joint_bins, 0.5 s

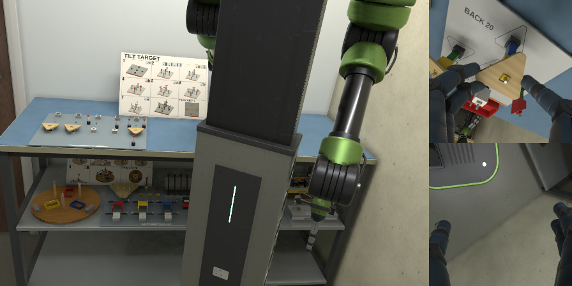R joints 0 -47 123 0 -104 0, 129 -221 758, 21 0 -98, 98 0 21, 126, tips 0 -75 146, 12 74 147, -12 74 147. L joints 9 54 41 32 -83 142, 731 255 973, -30 -15 -94, 80 -58 -17, 47, tips 0 34 145, 12 -34 146, -12 -26 147. Torso joints 653. Base. Camera -960 -183 1509, 86 28 -42, 36 -93 12

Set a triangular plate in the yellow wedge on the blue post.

128 128 128 128 128 128 255 128 128 128 128 128 128 128 128 128 128 128 128 128 128 128 106 128 136 129 128 121 128 128 120 129 128 128 128 128
